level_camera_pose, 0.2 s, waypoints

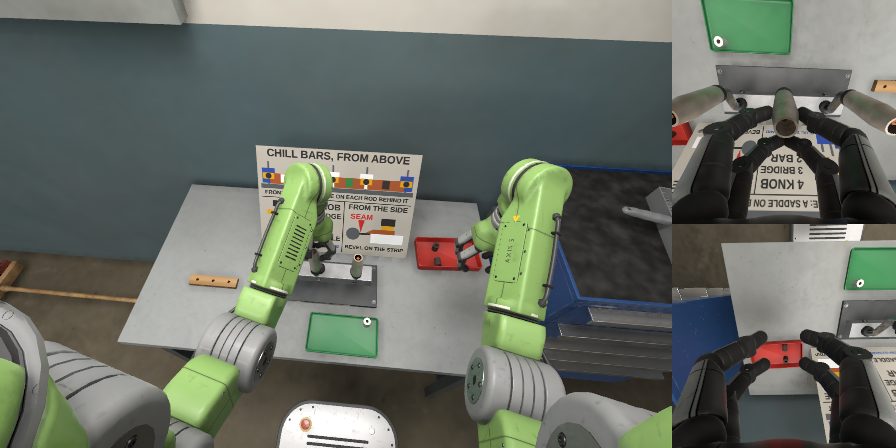R 318 623 333, 0 100 0, -100 0 8, 35, tips 18 -26 146, 18 26 146, -18 26 146, -18 -25 146. L -54 687 398, 0 100 1, -100 0 8, 23, tips 18 20 146, 18 -19 146, -18 -4 146, -18 6 146. Base. Head 5 55. Camera 1665, 0 82 57, 100 0 0
R580656333500600500400500508035t500500500i500500500m500500500r500500500 L487672349500600501400500508023t500500500i500500500m500500500r500500500 B500500500 E500500

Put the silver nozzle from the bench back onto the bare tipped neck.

R579656333501600501400501509036t500501500 L487672349500600500400500509007t501467482i499543473m500544463r500457465 E504500
